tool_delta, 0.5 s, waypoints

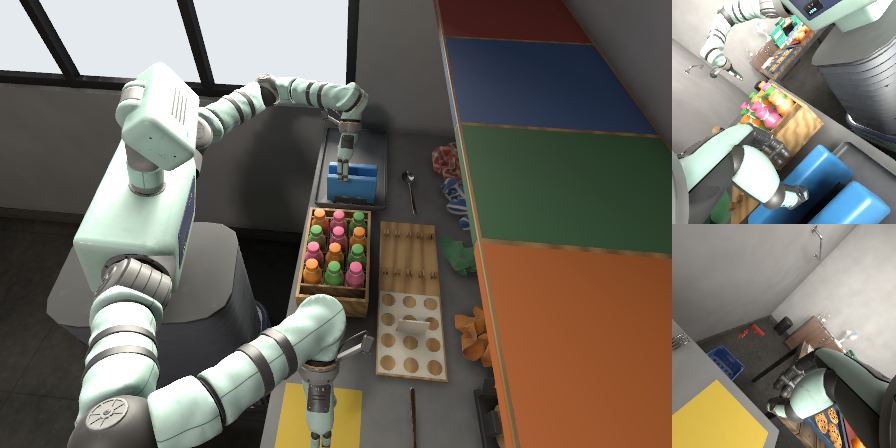R -16 703 125, -1 99 -13, -8 -14 -99, 11, tips 13 27 105, 18 51 105, 3 52 105. L 27 743 803, 0 100 0, 9 0 100, 40, tips 13 -13 104, 17 -66 105, 3 -65 105. Base. Camera 1645, 1 77 63, 100 -1 0

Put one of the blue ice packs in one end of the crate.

R500500500500500500499t500500500i500500499 L500500525500500500501t500500500i500500500m500500500 B500500500
